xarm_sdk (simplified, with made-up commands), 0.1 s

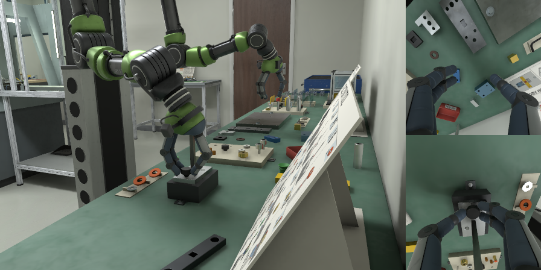R 577 -334 71, -9 8 -99, -97 -22 7, 20, tips 0 -21 144, 12 17 146, -12 17 146. L 501 348 166, 0 0 -100, 50 87 0, 60, tips 0 39 146, 12 -38 146, -12 -38 146. Base. Camera 1012 -900 313, -55 81 -23, 83 56 -3
right.set_servo_cartesian([577.2, -333.8, 70.8, 176.2, 5.6, -77.4])
right.set_gripper_position(138)
right.move_thumb(0.0, -20.6, 143.7)
right.move_index(11.5, 16.8, 145.7)
right.move_middle(-11.5, 17.1, 145.7)
left.set_servo_cartesian([500.9, 348.4, 165.5, 179.9, 0.0, 150.3])
left.set_gripper_position(404)
left.move_thumb(0.0, 39.3, 145.7)
left.move_index(11.5, -37.7, 146.4)
left.move_middle(-11.5, -37.7, 146.4)
base.move(0.0, 0.0, 0.0)

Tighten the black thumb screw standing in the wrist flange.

right.set_servo_cartesian([578.9, -332.5, 70.8, 176.8, 5.9, -40.9])
right.set_gripper_position(136)
right.move_thumb(0.0, -19.2, 143.2)
right.move_index(11.5, 16.4, 145.6)
right.move_middle(-11.5, 17.5, 145.7)
left.set_servo_cartesian([501.1, 348.5, 165.4, 179.9, 0.0, 150.3])
left.set_gripper_position(403)
left.move_thumb(0.0, 38.7, 145.3)
left.move_index(11.5, -38.0, 146.4)
left.move_middle(-11.5, -38.0, 146.4)
